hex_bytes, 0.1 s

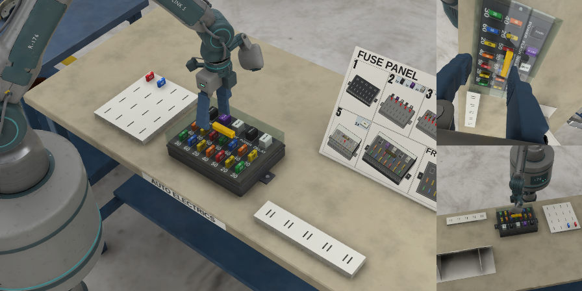R -76 1062 1213, 0 100 1, 65 -1 76, 66. Base. Camera 1221, -6 70 71, 100 8 0

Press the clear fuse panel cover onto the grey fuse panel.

83578873780080080003C800800800
